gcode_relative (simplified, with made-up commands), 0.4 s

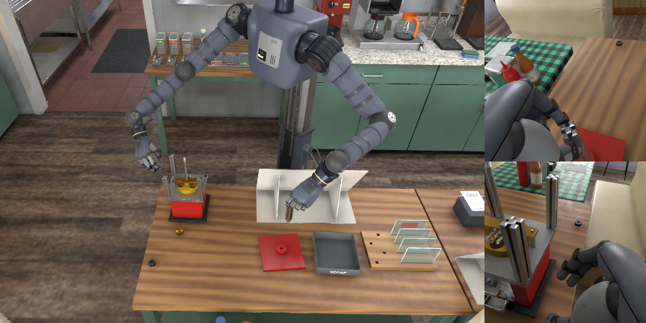R 590 -154 952, -34 39 -85, 72 69 2, 41, tips 15 19 124, 24 75 125, 6 75 125, -10 40 66, -21 39 60. L 400 424 1043, 3 -35 -94, -100 -7 0, 5, tips 17 -31 124, 17 -57 126, 7 -45 63, -10 -43 56, -22 -42 51. Base. Camera 1126 972 2000, -51 -56 -65, -75 66 1

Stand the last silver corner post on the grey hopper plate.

T1 G91 G1 X0.0 Y0.0 Z0.0 A0.0 B0.0 C0.0 S41.0
T2 G91 G1 X41.7 Y-69.5 Z8.0 A-0.2 B-0.1 C-12.7 S0.0
